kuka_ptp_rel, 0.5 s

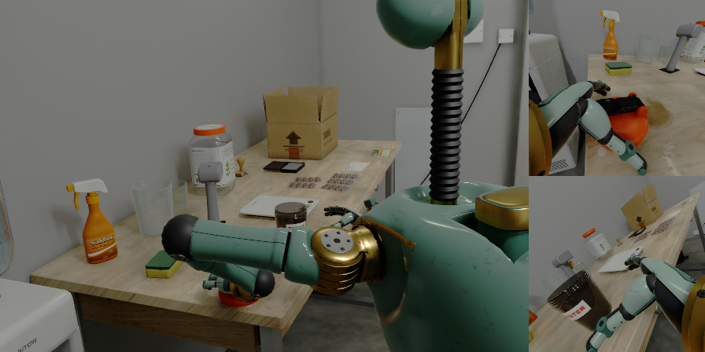R joints 68 33 89 67 -62 15 46, 601 -77 62, 43 88 -18, 90 -44 0, 81, tips 12 -31 89, 18 110 90, 3 110 91. L joints 113 58 26 130 -5 64 6, 443 222 21, 61 -47 -64, -63 -78 -4, 81, tips 13 28 92, 17 -107 93, 3 -107 94. Torso joints 678. Camera -534 519 575, 90 -34 -28, -38 -92 -7

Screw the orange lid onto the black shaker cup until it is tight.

L: PTP_REL {A1 -1.92, A2 -0.92, A3 0.48, A4 -0.92, A5 -0.95, A6 0.52, A7 1.18}
L: SET_thumb({thumb_x 0.0, thumb_y -4.2, thumb_z 3.2})
L: SET_index({index_x 0.0, index_y 5.1, index_z 4.1})
L: SET_middle({middle_x 0.0, middle_y 5.1, middle_z 4.1})
